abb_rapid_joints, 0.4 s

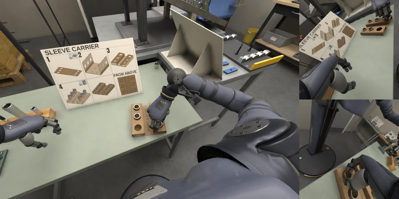R joints 22 58 -28 126 97 -87 -60, 325 -201 44, 0 0 -100, -34 94 0, 22, tips 15 29 124, 23 66 125, 7 67 125, -10 43 55, -22 42 51. L joints 77 72 -80 127 82 -54 6, 439 200 112, 0 0 -100, -64 77 0, 36, tips 15 -21 124, 24 -72 125, 6 -72 125, -10 -40 66, -21 -39 60. Torso joints 678. Base. Camera 117 -37 534, 56 -30 -77, -48 -88 0
T_ROB_R: MoveAbsJ [22.2,58.3,-28.0,126.2,97.2,-87.0,-59.9], vmax, fine, tool0;
T_ROB_R: g_MoveTo 22.3;
T_ROB_R: Set_thumb [15.4,29.2,124.0];
T_ROB_R: Set_index [23.4,66.0,125.0];
T_ROB_R: Set_middle [6.5,67.0,125.0];
T_ROB_R: Set_ring [-9.9,43.1,55.5];
T_ROB_R: Set_little [-21.7,41.6,50.8];
T_ROB_L: MoveAbsJ [76.8,71.8,-79.5,127.1,82.0,-53.8,6.1], vmax, fine, tool0;
T_ROB_L: g_MoveTo 36.2;
T_ROB_L: Set_thumb [15.0,-21.1,124.5];
T_ROB_L: Set_index [23.5,-72.3,125.1];
T_ROB_L: Set_middle [6.0,-72.2,125.4];
T_ROB_L: Set_ring [-9.8,-40.3,66.2];
T_ROB_L: Set_little [-21.0,-38.9,59.7];
Set_torso [678.1];
Set_base [0.0,0.0,0.0];

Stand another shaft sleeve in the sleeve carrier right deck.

T_ROB_R: MoveAbsJ [21.9,58.2,-28.1,125.9,96.9,-86.8,-60.3], vmax, fine, tool0;
T_ROB_R: g_MoveTo 23.8;
T_ROB_R: Set_thumb [15.4,27.7,124.0];
T_ROB_R: Set_index [23.3,67.6,125.2];
T_ROB_R: Set_middle [6.6,68.7,125.1];
T_ROB_R: Set_ring [-10.3,42.6,55.6];
T_ROB_R: Set_little [-21.3,41.5,50.8];
T_ROB_L: MoveAbsJ [76.8,71.6,-79.5,127.0,82.0,-53.9,6.1], vmax, fine, tool0;
T_ROB_L: Set_thumb [15.2,-20.9,123.9];
T_ROB_L: Set_index [23.5,-72.4,125.1];
T_ROB_L: Set_middle [5.9,-71.9,125.0];
T_ROB_L: Set_ring [-9.9,-40.2,66.4];
T_ROB_L: Set_little [-21.5,-38.8,59.3];
Set_base [0.2,0.0,0.0];
